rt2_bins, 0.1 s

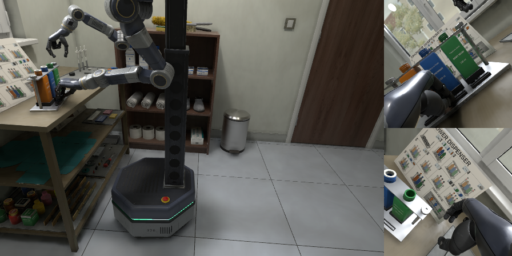R 514 -150 951, -1 1 -100, 95 31 -1, 39, tips 15 20 124, 24 73 125, 7 74 126, -10 40 66, -21 39 59. L 438 51 790, 58 -2 -82, -82 2 -58, 0, tips 12 -48 121, 21 -48 125, 4 -53 127, -12 -47 121, -28 -49 110. Base. Camera -144 1173 1199, -5 -89 -45, -100 3 5

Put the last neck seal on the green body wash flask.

0 129 114 127 128 128 114 152 128 128 128 128 128 128 128 128 128 128 128 128 128 128 128 128 128 128 128 128 128 255 128 128 128 128 128 128 128 128 128 128 128 128 128 128 128 128 128 128
